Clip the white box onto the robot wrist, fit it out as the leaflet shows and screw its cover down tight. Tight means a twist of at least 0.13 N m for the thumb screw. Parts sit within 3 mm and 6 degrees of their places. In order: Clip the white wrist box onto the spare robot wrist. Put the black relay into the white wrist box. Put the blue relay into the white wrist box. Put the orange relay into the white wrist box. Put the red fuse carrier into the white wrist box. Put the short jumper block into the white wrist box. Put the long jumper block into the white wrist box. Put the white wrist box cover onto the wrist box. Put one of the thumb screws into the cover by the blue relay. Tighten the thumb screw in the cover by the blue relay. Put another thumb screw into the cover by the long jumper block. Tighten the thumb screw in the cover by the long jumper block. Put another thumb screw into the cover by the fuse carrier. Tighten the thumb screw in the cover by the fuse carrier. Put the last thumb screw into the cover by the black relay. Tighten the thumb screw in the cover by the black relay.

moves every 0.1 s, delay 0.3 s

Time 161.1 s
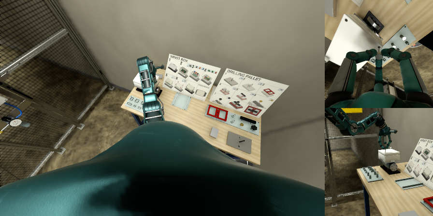C563 R478660386500600500482500402014t500485652i513508651m486508652e489619306

R500503500i489496494
R500504500i489496494
R500505500i489496494
R500506500i489496495
R500507500i489496495
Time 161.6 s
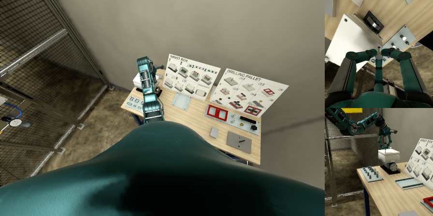C563 R478661386500600500482500402015t500485651i514508652m486508652e489619306

Ri489496495
Ri489496495
Ri489496495
Ri489496495
Ri489496495
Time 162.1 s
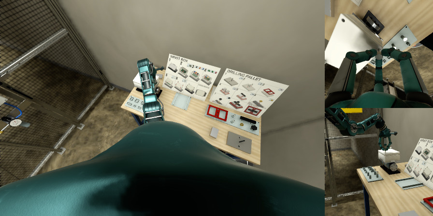C563 R478664386500600500482500402015t500485651i514508651m486508652e489620306

R500503499i489496495
R500506499i489496495
R500508499i489496495
R500508500i489496495
R500507500i489496495
R500505500500504500500i489496495
R500502499500524500500i489496495
